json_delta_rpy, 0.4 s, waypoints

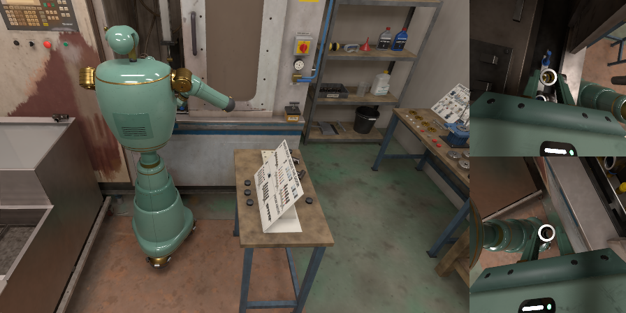R 283 -131 1058, 11 53 -84, 98 -21 0, 32. L 548 -72 1111, 1 -54 -84, -100 -1 -1, 31. Base. Camera -1440 -445 1991, 79 -5 -61, -4 -100 3

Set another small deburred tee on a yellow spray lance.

{"right": {"position": {"x": -0.5, "y": 0.1, "z": 1.0}, "rotation": {"roll": 0.1, "pitch": 0.0, "yaw": 0.0}, "grip": 0.00}, "left": {"position": {"x": 0.4, "y": 1.5, "z": -9.6}, "rotation": {"roll": 0.0, "pitch": 0.0, "yaw": 1.2}, "grip": 0.00}, "base": {"forward": -0.1, "left": -0.1, "turn_left": 0.0}}
